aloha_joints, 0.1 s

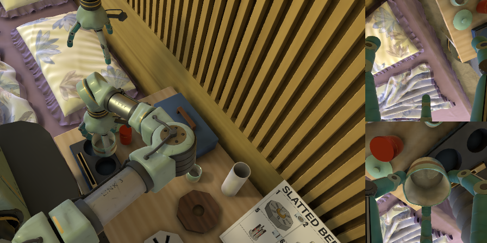R joints 89 -4 -102 103 -122 94 62, 354 108 881, 0 0 -100, -95 -31 0, 70, tips 0 -43 147, 39 23 147, -36 21 146. L joints 97 61 -86 103 -127 122 -90, 469 360 1022, 0 0 -100, 0 -100 0, 142, tips 0 82 147, 71 -41 147, -71 -41 147. Torso joints 364. Camera 182 -389 1741, 41 40 -82, 81 -57 13
[1.699, 1.064, -1.509, 1.798, -2.211, 2.138, -1.565, 1.00, 0.000, 0.082, 0.147, 0.071, -0.041, 0.147, -0.071, -0.041, 0.147, 1.562, -0.069, -1.786, 1.801, -2.121, 1.632, 1.077, 0.49, 0.000, -0.043, 0.147, 0.039, 0.023, 0.147, -0.036, 0.021, 0.146, 0.364]

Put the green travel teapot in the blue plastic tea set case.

[1.699, 1.063, -1.509, 1.798, -2.211, 2.138, -1.565, 1.00, 0.000, 0.082, 0.147, 0.071, -0.041, 0.147, -0.071, -0.041, 0.147, 1.539, -0.148, -1.781, 1.750, -2.131, 1.634, 1.115, 0.39, 0.000, -0.032, 0.145, 0.022, 0.014, 0.144, -0.021, 0.015, 0.143, 0.364]
